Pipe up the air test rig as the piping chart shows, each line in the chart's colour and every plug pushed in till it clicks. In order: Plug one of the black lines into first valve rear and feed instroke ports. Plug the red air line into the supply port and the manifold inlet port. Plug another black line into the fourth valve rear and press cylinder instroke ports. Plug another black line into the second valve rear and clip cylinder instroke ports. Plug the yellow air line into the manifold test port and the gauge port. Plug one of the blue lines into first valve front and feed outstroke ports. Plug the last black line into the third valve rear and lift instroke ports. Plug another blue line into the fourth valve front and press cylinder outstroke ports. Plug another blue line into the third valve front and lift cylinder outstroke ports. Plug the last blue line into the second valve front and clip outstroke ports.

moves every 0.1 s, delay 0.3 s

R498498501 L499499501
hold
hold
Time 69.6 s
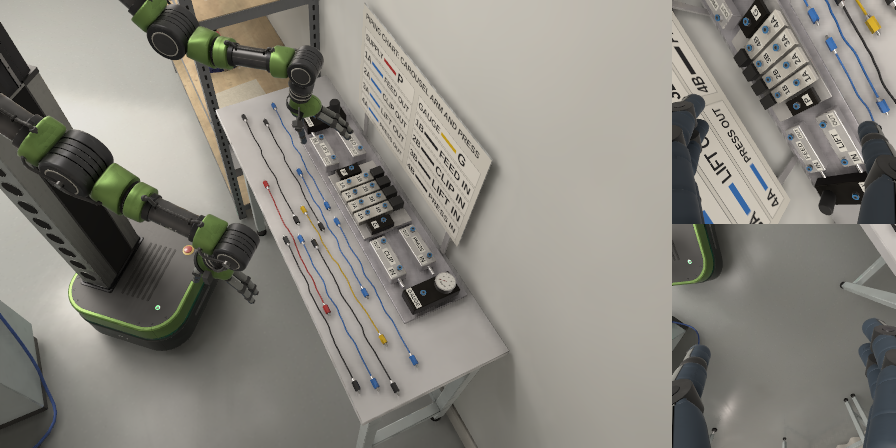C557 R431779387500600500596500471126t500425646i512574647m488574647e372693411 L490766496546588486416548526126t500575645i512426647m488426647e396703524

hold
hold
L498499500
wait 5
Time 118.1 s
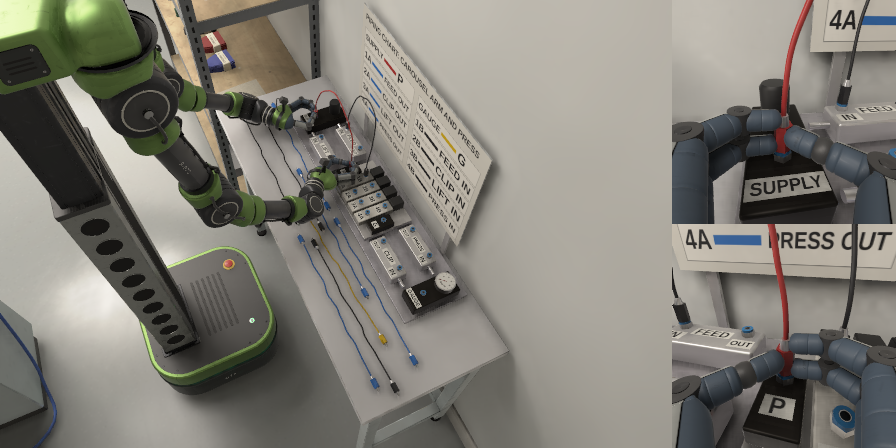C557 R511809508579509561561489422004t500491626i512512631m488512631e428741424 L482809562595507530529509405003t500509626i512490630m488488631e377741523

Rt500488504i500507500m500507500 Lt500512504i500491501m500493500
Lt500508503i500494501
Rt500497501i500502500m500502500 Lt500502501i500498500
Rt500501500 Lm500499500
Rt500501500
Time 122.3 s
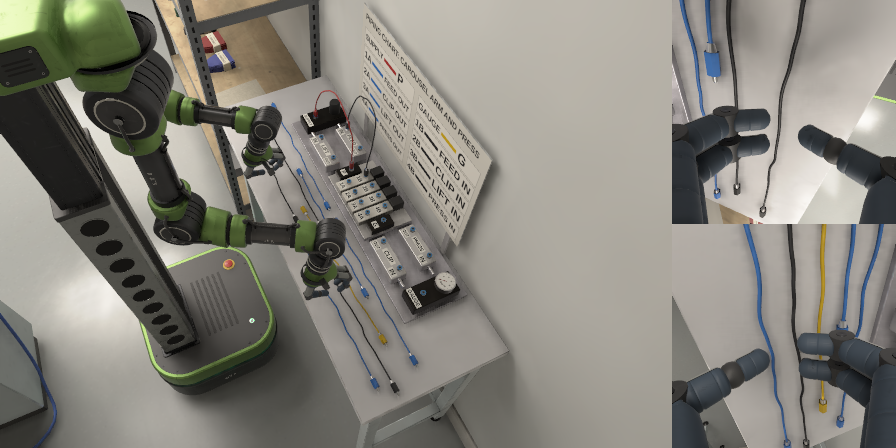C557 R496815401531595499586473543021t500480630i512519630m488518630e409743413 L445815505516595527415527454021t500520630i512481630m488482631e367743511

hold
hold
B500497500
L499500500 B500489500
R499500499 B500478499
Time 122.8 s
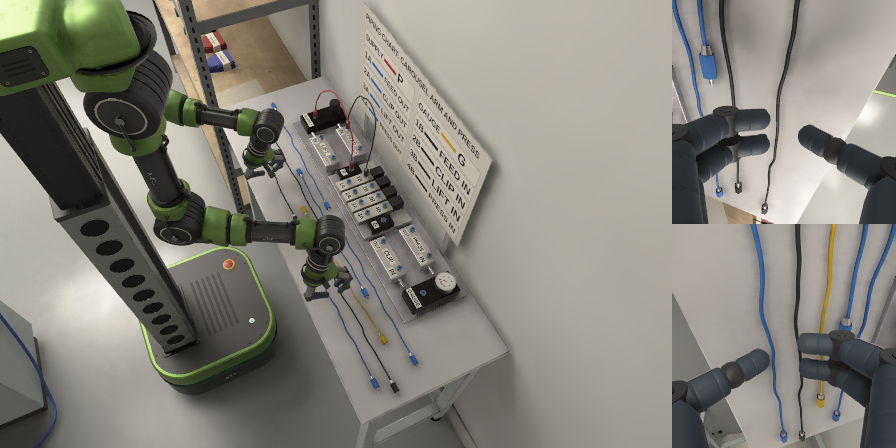C557 R497816401531595497585473545021t500480630i512519630m488518630e409743413 L445815505515595528415527455021t500520630i512481630m488482631e368743511

B500466499
B500456499
B500447498
B500442498
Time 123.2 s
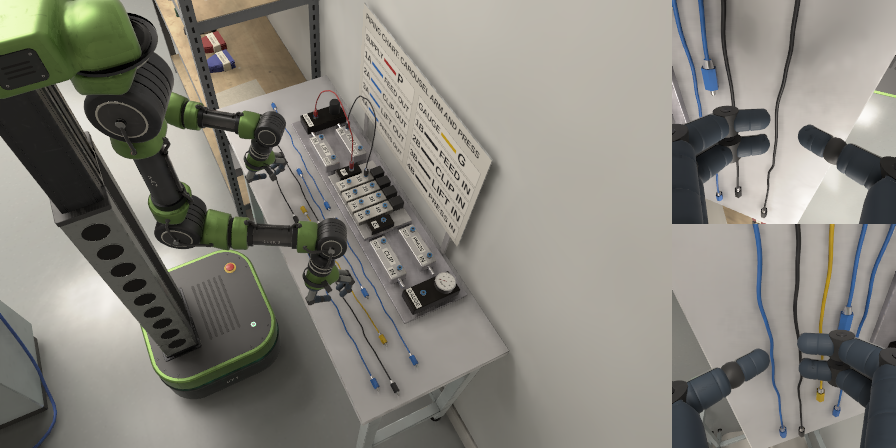C557 R500815394531595496585473545021t500480630i512519630m488518630e413743405 L448816498515595527415526455021t500520630i512481630m488482631e372743504

B500439498
B500439498
B500441498
B500446498
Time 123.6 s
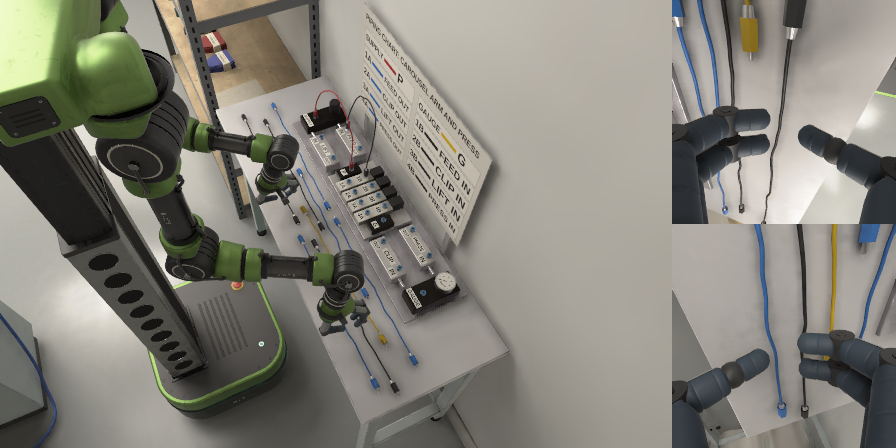C557 R510816371531595497586473544021t500480630i512519630m488518630e423743384 L459816475515595528415526455021t500520630i512481630m488482631e382743483

B500453498
B500462499
B500472499
B500484500
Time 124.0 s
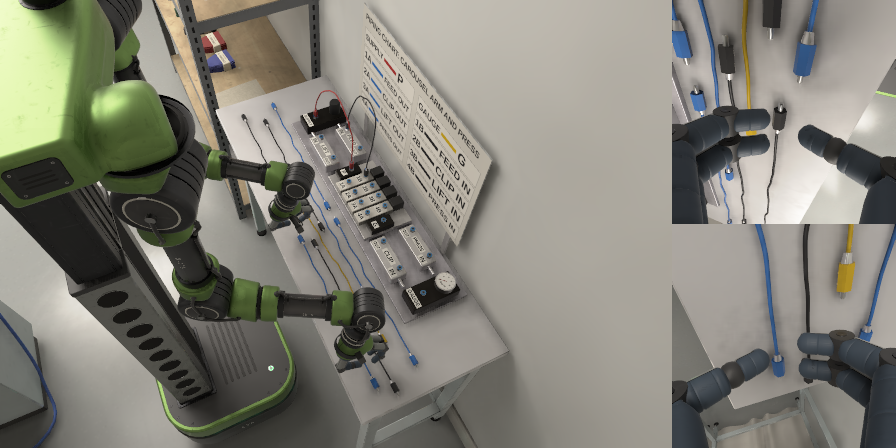C557 R520816349531595497586473543021t500480630i512519630m488518630e432743363 L470815454515595528414526456021t500520630i512481630m488482631e393743462

hold
hold
hold
hold
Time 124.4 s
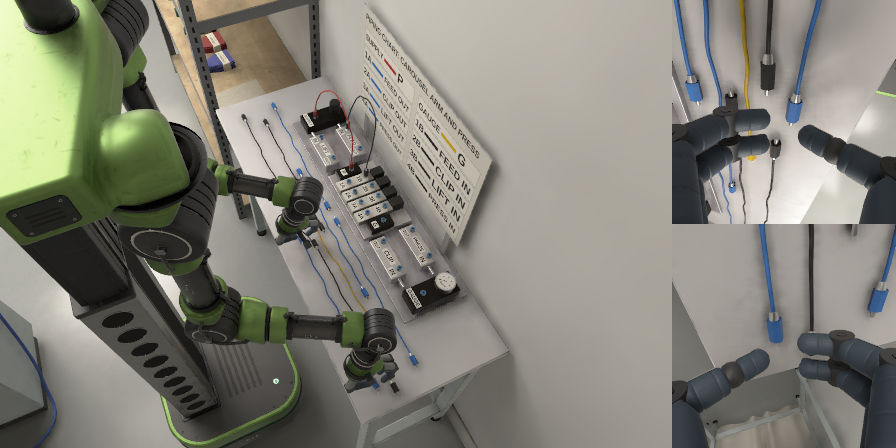C557 R523816342531595497586473543021t500480630i512519630m488518630e435743356 L473816447515595528414526456021t500520630i512481630m488482631e396743455

hold
hold
hold
hold
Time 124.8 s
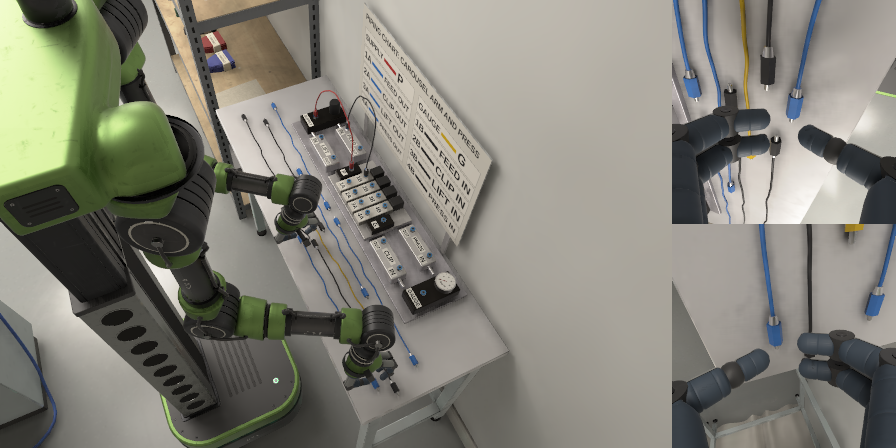C557 R523816343531595496586473543021t500480630i512519630m488518630e436743356 L473816448515595528414526456021t500520630i512481630m488482631e396743455

hold
R498512502499502507500 L497513501496501502500
R497524502498504512500 L497524501492502503500
R498527501498504512500 L497527500
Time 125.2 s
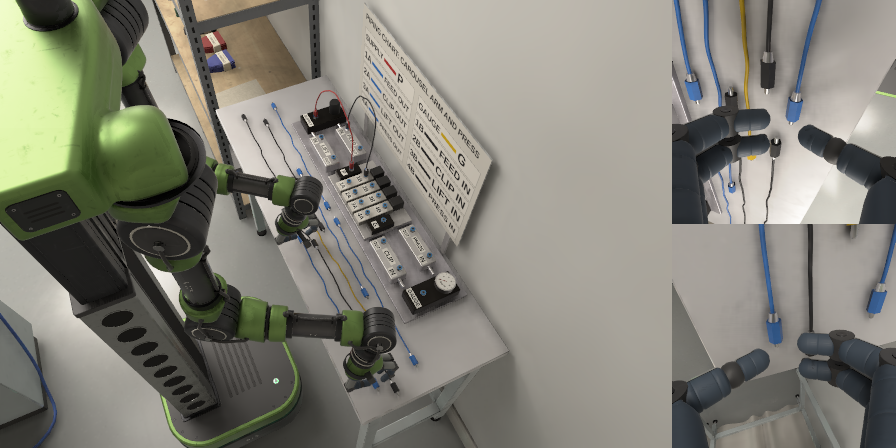C557 R523816343531595496586473543021t500480630i512519630m488518630e436743356 L473816447515595528414526456021t500520630i512481630m488482631e396743455

R499520501 L499520500495501502500
R499510500 L499511500
R497504500 L497505500
R491500497 L488502496499500502500
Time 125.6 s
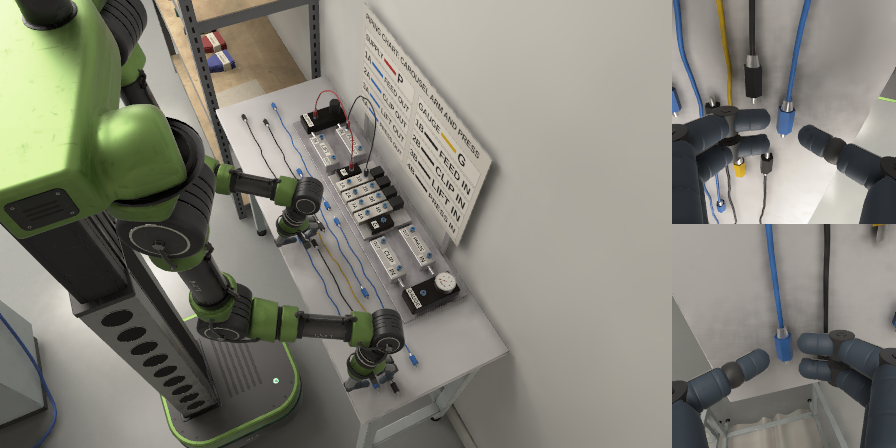C557 R522823343520598494590484541021t500480630i512519630m488518630e443743356 L472823447512597521413521456021t500520630i512481630m488482631e398743455

R484500494 L479502491498500505500
R482500492 L476501489
R483500493 L478501490
R486500494 L481500491
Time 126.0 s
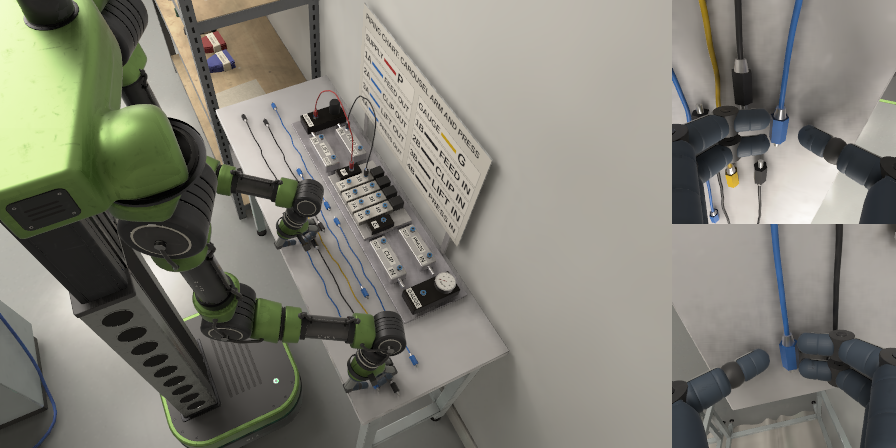C557 R520824343520598494590485540021t500480630i512519630m488518630e442743356 L470824446510598520412518456021t500520630i512481630m488482631e397743455

R488498495 L483499493
R491491496 L489492495
R498483498 L496484498
R511482500500500498500 L511482500501499499500
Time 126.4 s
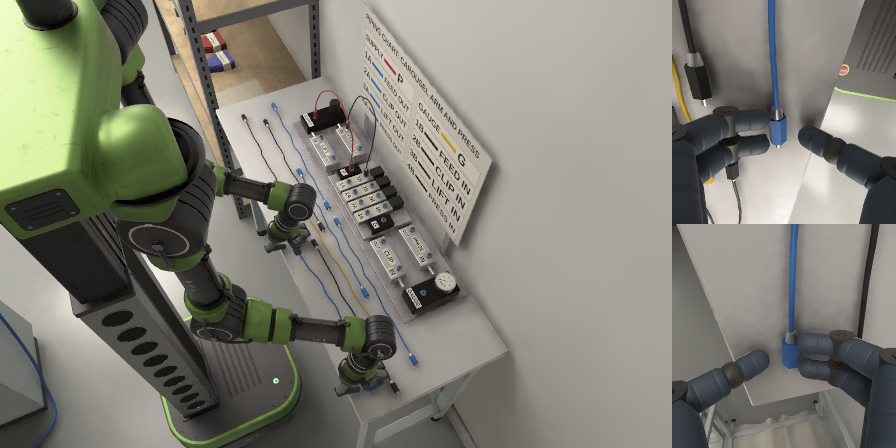C557 R516824340520598494590485540021t500480630i512519630m488518630e438743356 L463825443508598519412515455021t500520630i512481630m488482631e393743455

R524485501500499496500 L525484502503498497500
R534488501501499494500 L536488502505498496500
R539489501501499493500 L540490502506498495500
R540490501501499492500 L541491502506498495500
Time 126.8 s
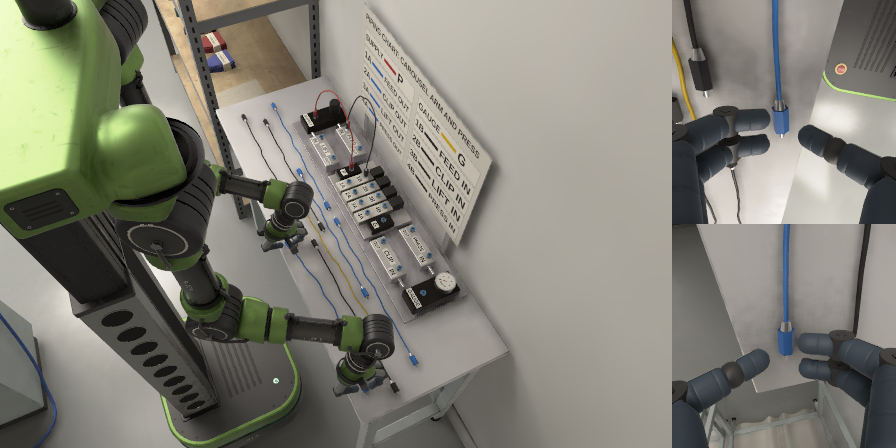C557 R518820340521598494590483541021t500480630i512519630m488518630e438743356 L465820443509598520412517455021t500520630i512481630m488482631e393743455

R538490501500499492500 L539491502506498495500
R526492501 L528493502504498496500
R514495501
hold
